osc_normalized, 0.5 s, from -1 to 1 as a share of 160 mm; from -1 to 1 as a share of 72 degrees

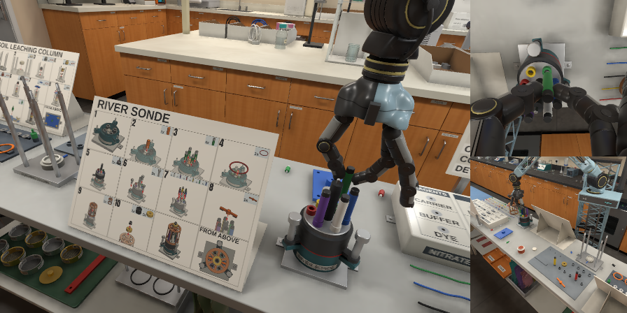R 450 -599 204, -1 0 -100, -33 -95 0, 9, tips 0 -18 174, 30 106 172, 0 14 176, -30 95 176. Base. Camera 3 -413 480, 86 6 -51, 11 -99 6

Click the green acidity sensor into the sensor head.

[-0.013, 0.011, -0.036, 0.000, 0.000, 0.000, 1.00, 0.000, 0.000, 0.000, 0.000, 0.000, 0.000, 0.000, 0.000, 0.000, 0.000, 0.000, 0.000, 0.000, 0.000, 0.000]
